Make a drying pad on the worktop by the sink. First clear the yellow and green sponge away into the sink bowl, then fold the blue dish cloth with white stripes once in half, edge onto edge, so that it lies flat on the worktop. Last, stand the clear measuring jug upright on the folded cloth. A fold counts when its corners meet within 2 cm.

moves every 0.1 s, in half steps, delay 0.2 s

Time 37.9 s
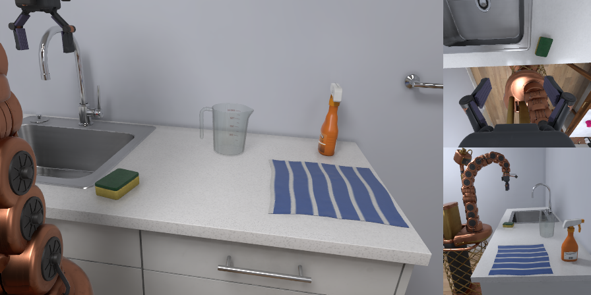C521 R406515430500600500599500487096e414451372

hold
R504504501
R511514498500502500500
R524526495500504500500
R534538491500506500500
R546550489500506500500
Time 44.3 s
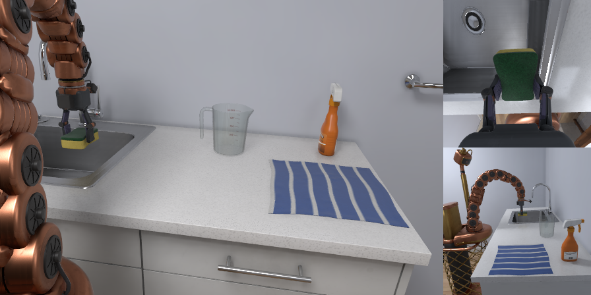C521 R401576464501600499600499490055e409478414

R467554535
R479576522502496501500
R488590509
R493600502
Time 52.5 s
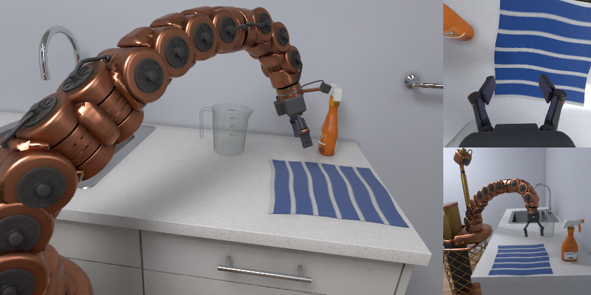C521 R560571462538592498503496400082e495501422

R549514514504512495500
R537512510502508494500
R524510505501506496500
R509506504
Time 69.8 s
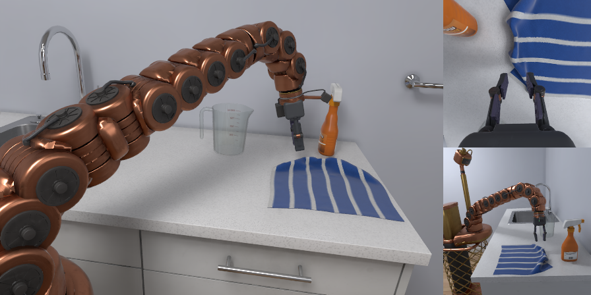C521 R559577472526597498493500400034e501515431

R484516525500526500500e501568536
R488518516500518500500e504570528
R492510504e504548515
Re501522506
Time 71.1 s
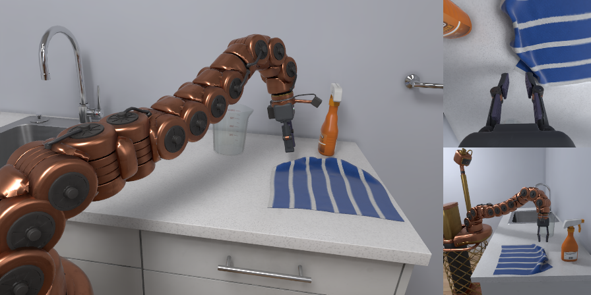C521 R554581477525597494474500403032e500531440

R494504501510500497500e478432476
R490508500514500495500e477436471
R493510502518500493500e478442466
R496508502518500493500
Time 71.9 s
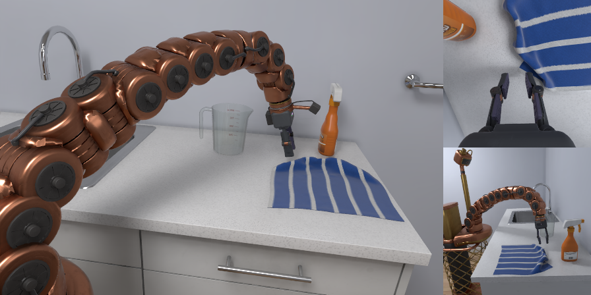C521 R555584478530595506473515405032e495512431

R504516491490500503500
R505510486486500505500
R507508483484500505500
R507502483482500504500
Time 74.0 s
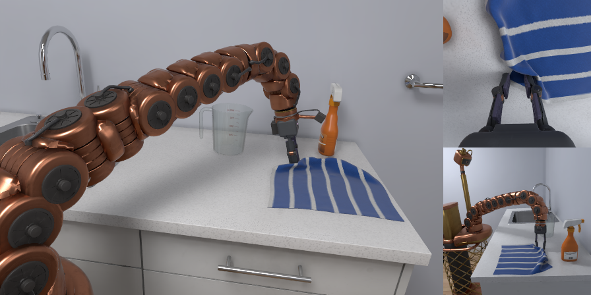C521 R558591472527596493473500404025e499523436

hold
hold
hold
R500506500500500500490
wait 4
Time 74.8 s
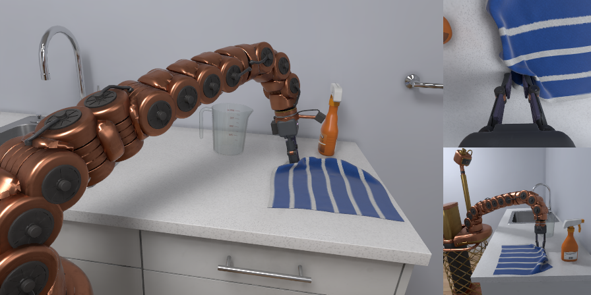C521 R558591472527596493473500404021e499523436

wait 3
R498506499500500500494
R498506499500500500494
R500506500499500502494
hold
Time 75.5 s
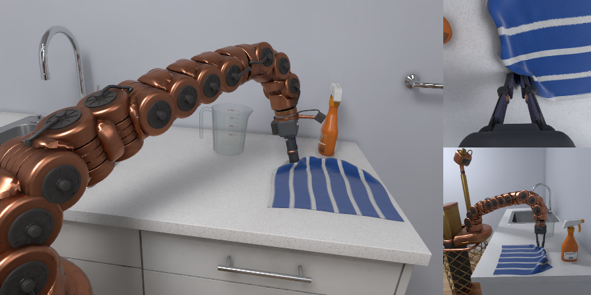C521 R558591472527596493473500404012e499523436

hold
R498504499500500500495
hold
hold
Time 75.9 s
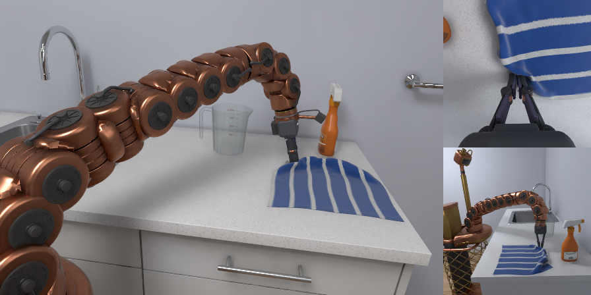C521 R558591472526596493473500404003e499524436

R500504500
hold
hold
hold
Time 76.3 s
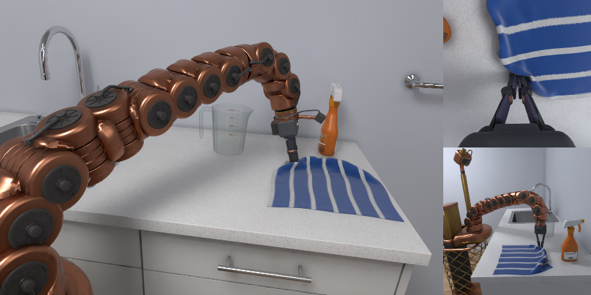C521 R558591472527596493473500404002e499523436

hold
R498498499501500498500
R497490498504500498500
R494478495507502498500
R493470492510502497500
R487470483512504497500
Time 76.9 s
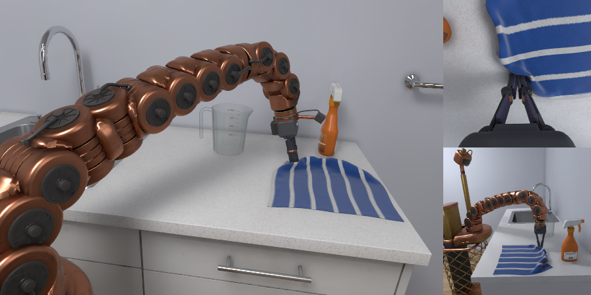C521 R558590472527596494473501404002e499521435

R482466477515508496500
R475468474515510496500
R475472474516510495500
R475476469516510495500
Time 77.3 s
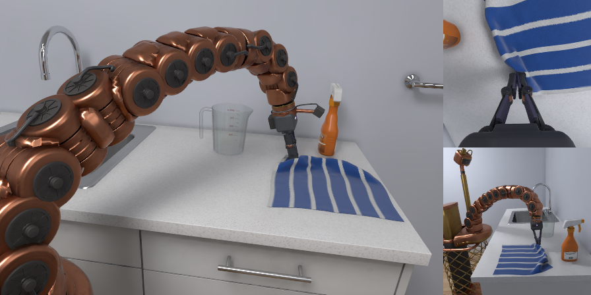C521 R555584468530595502470511405002e495509427

R475478467515512496500
R478478466515512496500
R482480464516514495500
R485482459518516493500
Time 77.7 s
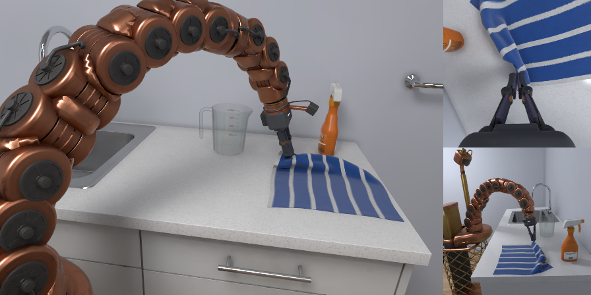C521 R550579462535593510464524410002e490496415

R485486457516516492500
R485490457515514493500
R486494458516514492500
R488496459517514490500
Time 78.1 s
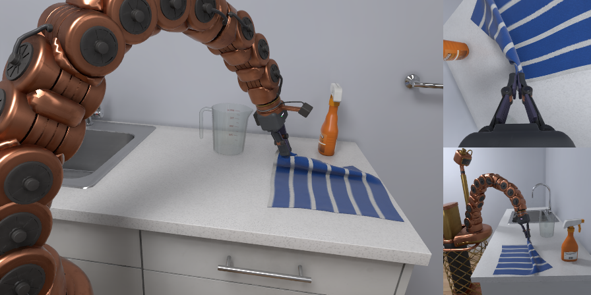C521 R546576455541590517457535417002e484489404

R486504455517514490500
R488508456517514490500
R488514456516514489500
R492516457517512487500
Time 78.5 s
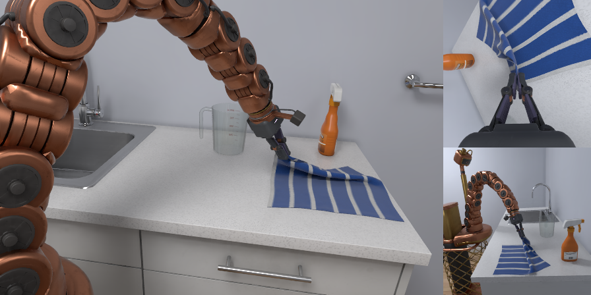C521 R543575444551583524452550428002e476485398

R492514457517512487500
R494512461514512488500
R495510464512510491500
R496508472508508493500
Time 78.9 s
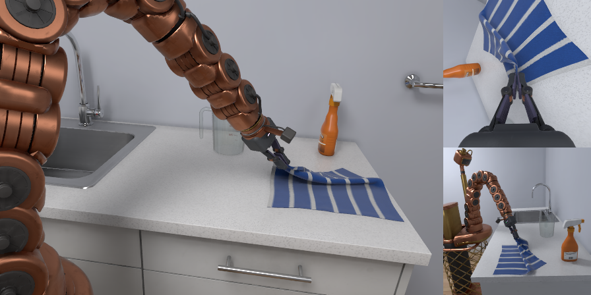C521 R541577435561574529451563441002e466487397

R497504483506504495500
R498502493
R500500497501502498500
hold
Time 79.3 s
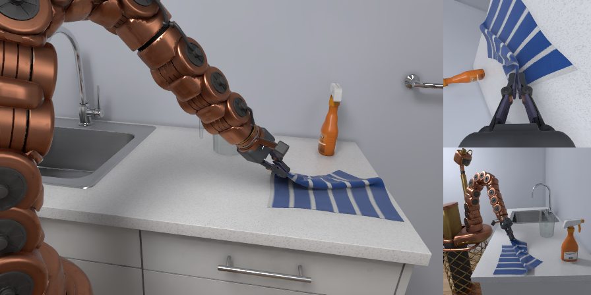C521 R541579429566569530451570448002e460491399

R500500500
hold
hold
hold
R498506496
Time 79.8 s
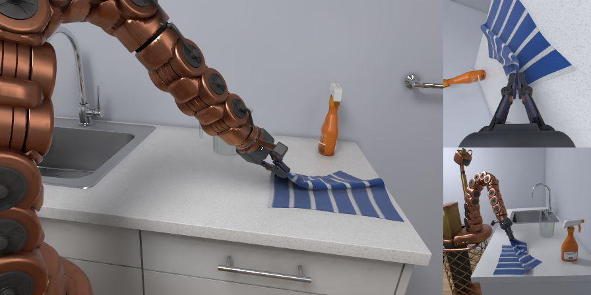C521 R541579429567568530451571449002e460491399

R499514492
R497522488500502500500
R496528485499504502500
R496526482499504502500
R498522479499504502500
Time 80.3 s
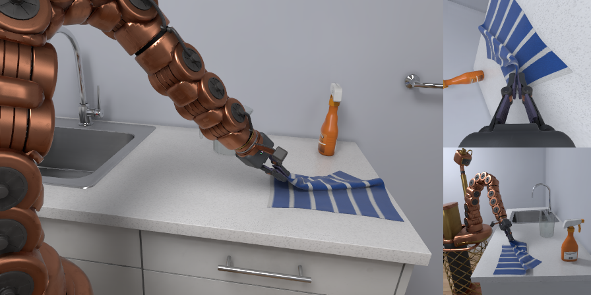C521 R540581428567568530451571449002e460493400

R498516476499502502500
R499514474
R497512470499500502500
R497510468
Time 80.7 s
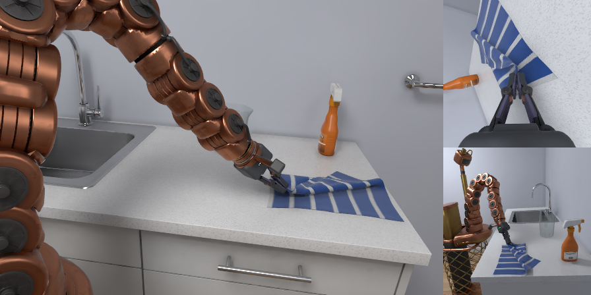C521 R540587423567569527449569450002e460496401

R497508470
R498506479499502502500
hold
hold
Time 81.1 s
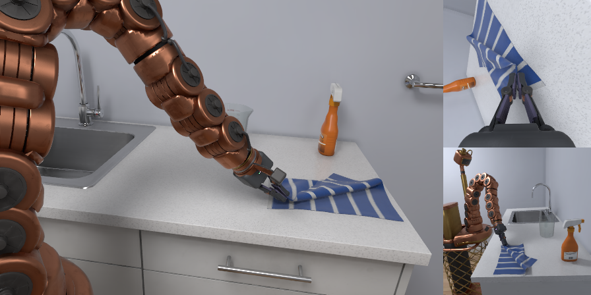C521 R539589417567570527448569449002e462496398

hold
hold
R500492500498498503500
R500484500496496505500
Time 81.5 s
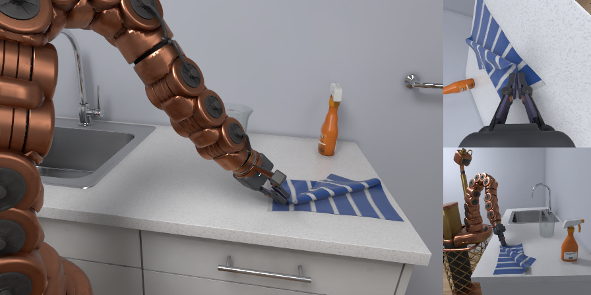C521 R539590415566570526448568449002e462496397

R500480497494494508500
R501482496492492507500
R503488492494492505500
R502500491495492504500
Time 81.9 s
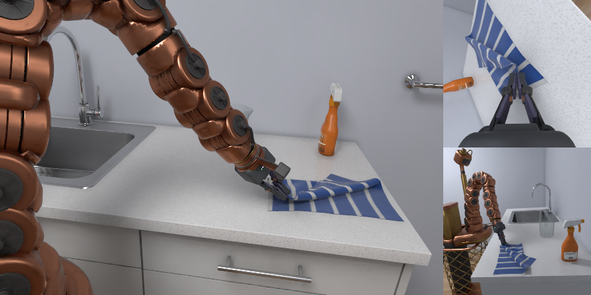C521 R539586415563574526447565445002e464492393

R500512490498490503500
R500520487500490500500
R500520487500490500500
R498516489
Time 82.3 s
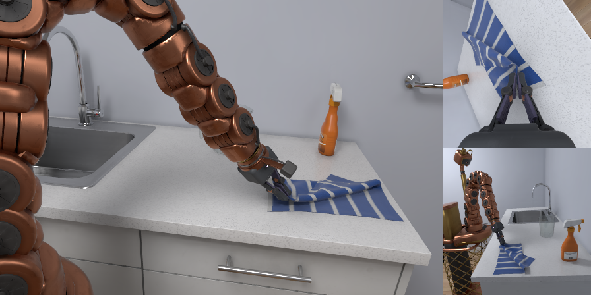C521 R539587413559576528449562440002e469489387

R498510493500496500500
R498504499500498500500
hold
hold
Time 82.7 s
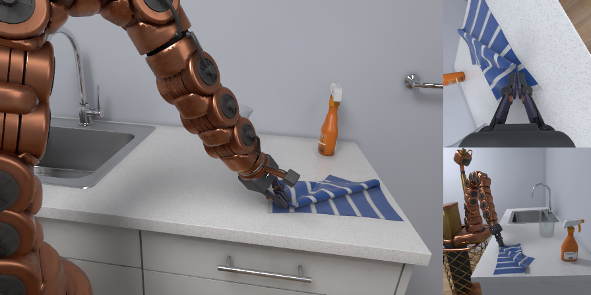C521 R539590411558576530452562438002e471491385

hold
R500498500500500500514
R500496500500500500511
R498496499
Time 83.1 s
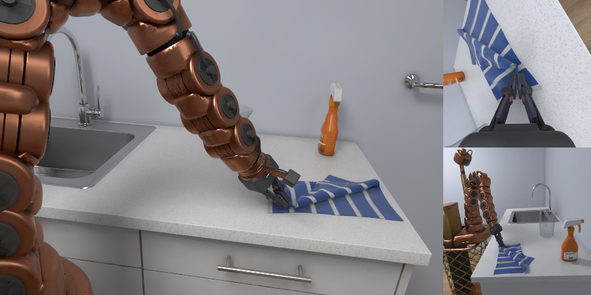C521 R539590411558576530452562438002e472491385

R497498498
R495498494498500503500
R493498490494500505500
R491498486491500506500
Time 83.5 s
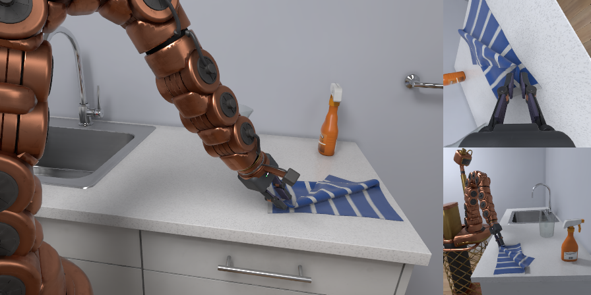C521 R539589411558576530452561437013e471490384

R487498483488500509500
R487494483490500510500
R487492483488500509500
R489488484487500510500
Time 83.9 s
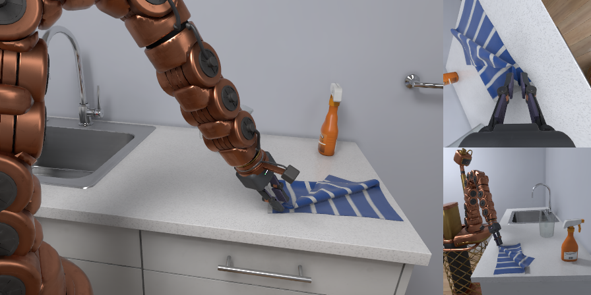C521 R537588407554581525449554433013e472487381

R491484486484500511500
R494474491484500511500
R495470496486502512500e511478478
R498480499491502508500
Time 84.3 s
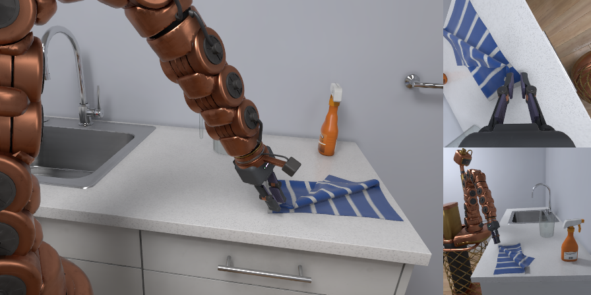C521 R534586404548586518446545429013e472484377

hold
hold
hold
R502500504498496503521
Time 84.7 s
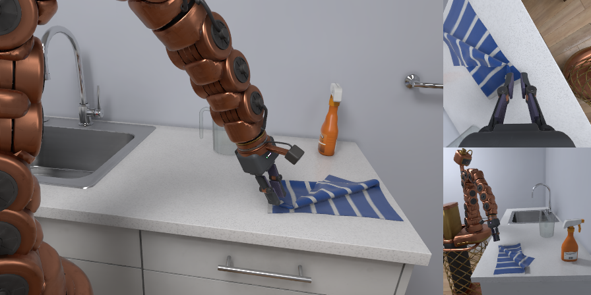C521 R534582404544589512443538427013e474481374

R504500511494492511500
R508500516494488518500
R510500520491486523500
R512502521489486524500
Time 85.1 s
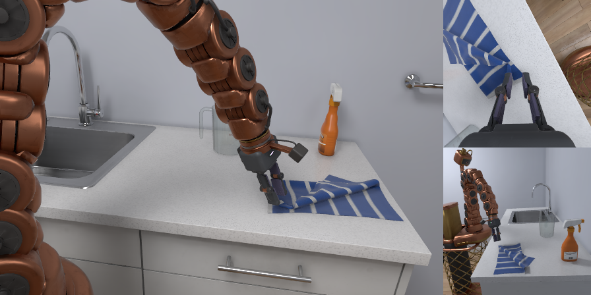C521 R534582405538592511444532423024e477481372

R512504521489484524500
R510502520489484524500
R509504522488486523500
R509504522489486522500
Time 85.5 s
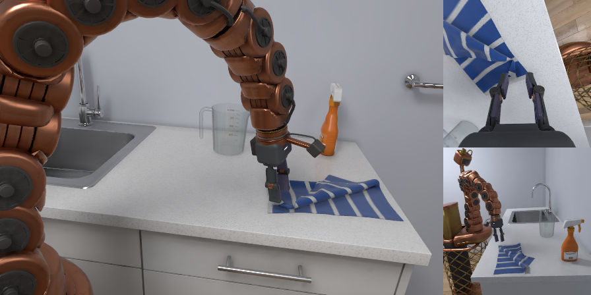C521 R537582409520598508449517416034e490484369

R509506519490486520500
R505518514493488517500
R503528510496492509500
R504528505
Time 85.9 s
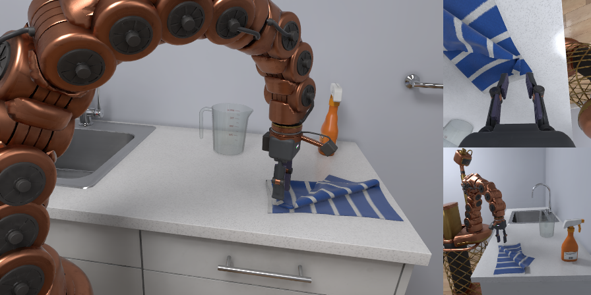C521 R539584413503600502456503410034e499490375

R503524502498500499500
R502512501
hold
hold
